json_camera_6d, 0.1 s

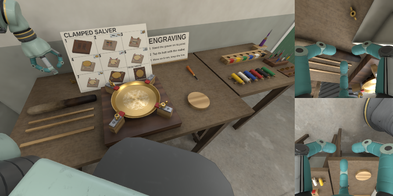R 493 122 323, 0 66 76, -98 -17 14, 36, tips 0 -26 132, 23 13 133, -22 13 132. L -437 -130 573, 9 64 76, 35 -74 58, 36, tips 0 26 133, 22 -13 133, -23 -13 133. Base. Head 16 49. Camera 1288, 0 -66 -75
{"right": {"position": [0.493, 0.122, 0.323], "rotation": [-0.218, 0.737, -0.640, -0.976, -0.167, 0.141], "gripper": 0.036, "thumb": [0.000, -0.026, 0.132], "index": [0.023, 0.013, 0.133], "middle": [-0.022, 0.013, 0.132]}, "left": {"position": [-0.437, -0.130, 0.573], "rotation": [-0.931, -0.217, 0.293, 0.353, -0.737, 0.576], "gripper": 0.036, "thumb": [0.000, 0.026, 0.133], "index": [0.022, -0.013, 0.133], "middle": [-0.023, -0.013, 0.133]}, "base": [0.000, 0.000, 0.000], "head": [0.278, 0.851]}

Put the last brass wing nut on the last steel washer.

{"right": {"position": [0.494, 0.122, 0.324], "rotation": [-0.218, 0.736, -0.641, -0.976, -0.167, 0.141], "gripper": 0.036, "thumb": [0.000, -0.026, 0.132], "index": [0.023, 0.013, 0.133], "middle": [-0.022, 0.013, 0.132]}, "left": {"position": [-0.456, -0.140, 0.642], "rotation": [-0.930, -0.211, 0.302, 0.352, -0.750, 0.560], "gripper": 0.036, "thumb": [0.000, 0.027, 0.132], "index": [0.022, -0.014, 0.132], "middle": [-0.023, -0.013, 0.133]}, "base": [0.000, 0.000, 0.000], "head": [0.278, 0.851]}
